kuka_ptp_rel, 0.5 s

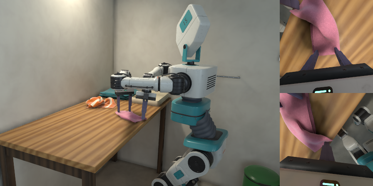R joints 93 -3 -95 100 -88 70 160, 300 151 822, -5 24 -97, -85 -52 -9, 0. L joints 88 27 -89 89 -91 90 -154, 492 107 821, 0 0 -100, 59 81 0, 70. Torso joints 263. Base. Camera -400 1242 1290, 54 -81 -23, -82 -56 4

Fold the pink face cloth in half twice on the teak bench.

R: PTP_REL {A1 -0.13, A2 2.26, A3 -0.58, A4 1.34, A5 -0.60, A6 -0.34, A7 0.83}
L: PTP_REL {A1 -0.14, A2 -0.90, A3 0.05, A4 -3.10, A5 -0.05, A6 0.02, A7 4.28}
L: GRIP(69.7)
